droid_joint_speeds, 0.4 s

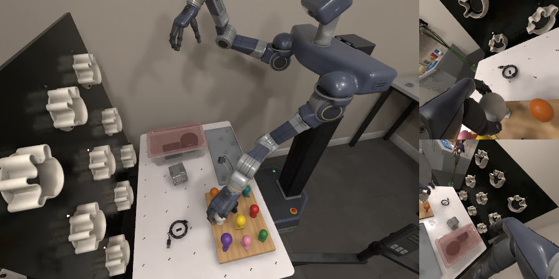R joints 23 110 -35 56 72 -110 3, 552 -150 571, 0 0 -100, 85 52 0, 96, tips 15 -12 123, 21 106 124, 4 106 125, -13 107 122, -28 104 102. L joints -15 38 54 93 -23 -78 -16, 528 398 125, 0 0 -100, -86 -50 0, 65, tips 15 -6 125, 24 -86 126, 6 -86 125, -10 -43 56, -22 -42 51. Torso joints 617. Base. Camera 605 750 881, -10 -70 -70, -99 17 -3

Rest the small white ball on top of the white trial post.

[0.00, 0.00, 0.00, 0.00, 0.00, 0.00, 0.00, 0.00, 0.000, 0.000, 0.000, 0.000, 0.000, 0.000, 0.000, 0.000, 0.000, 0.000, 0.000, 0.000, 0.000, 0.000, 0.000, 0.01, -0.01, 0.00, -0.02, 0.01, 0.02, 0.00, 0.48, 0.000, 0.000, 0.000, 0.000, 0.000, 0.000, 0.000, 0.000, 0.000, 0.000, 0.000, 0.000, 0.000, 0.000, 0.000, 0.000, 0.000, 0.000, 0.000]
